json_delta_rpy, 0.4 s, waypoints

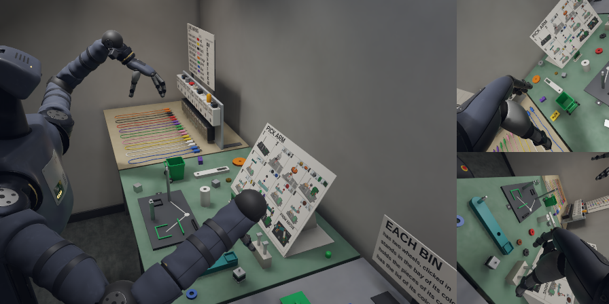R 592 -176 159, 34 17 -93, -44 90 0, 58, tips 15 -5 124, 15 91 126, 6 44 74, -10 40 67, -21 39 59. L 360 438 362, 0 0 -100, -100 10 0, 96, tips 15 12 123, 21 -106 124, 4 -106 125, -13 -107 122, -28 -104 102. Base. Camera 426 -872 788, 17 87 -47, 98 -18 1

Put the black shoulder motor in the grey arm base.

{"right": {"position": {"x": 1.3, "y": -0.4, "z": -76.3}, "rotation": {"roll": 0.0, "pitch": 0.1, "yaw": 0.0}, "grip": 0.44, "thumb": {"thumb_x": 0.2, "thumb_y": 11.6, "thumb_z": -0.1}, "index": {"index_x": 0.0, "index_y": -9.5, "index_z": -0.5}, "middle": {"middle_x": 0.4, "middle_y": 0.6, "middle_z": 0.7}, "ring": {"ring_x": -0.1, "ring_y": 0.1, "ring_z": -0.2}, "little": {"little_x": 0.1, "little_y": -0.2, "little_z": 0.7}}, "left": {"position": {"x": 0.1, "y": 0.0, "z": 0.0}}}
